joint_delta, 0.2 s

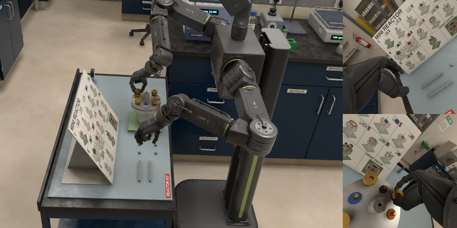R joints 111 20 -120 123 59 -76 121, 451 -34 168, 0 0 -100, 99 -16 0, 15, tips 9 24 104, 21 51 105, -1 52 104, -8 36 47, -18 35 43. L joints 124 101 -122 133 65 -65 37, 408 372 206, 0 0 -100, -100 0 0, 33, tips 12 -17 104, 20 -62 106, 5 -62 105, -8 -34 55, -18 -33 50. Torso joints 731. Base. Camera 452 1534 1146, -8 -82 -57, -100 4 8

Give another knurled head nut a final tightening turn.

R509476498483538477549486t513533484i496484493m506484492r500500500l500500500 L501500502499502498499499t500500500i500500500m500500500l500500500 T499 B500500500
